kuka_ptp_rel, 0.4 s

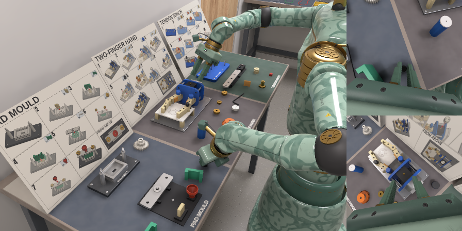R joints 89 18 -83 96 -133 77 -1, 536 51 925, 27 42 -86, 84 -54 0, 44. L joints 103 109 -126 132 -124 42 -14, 335 394 820, 44 -25 -86, -50 -86 -1, 15. Torso joints 271. Base. Camera 67 1092 1539, 40 -71 -58, -87 -49 0

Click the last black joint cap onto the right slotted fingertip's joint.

R: PTP_REL {A1 -0.14, A2 3.16, A3 0.36, A4 1.58, A5 1.02, A6 -0.30, A7 -1.33}
L: PTP_REL {A1 0.01, A2 0.01, A3 0.00, A4 0.05, A5 -0.09, A6 0.04, A7 0.07}
L: GRIP(0.0)
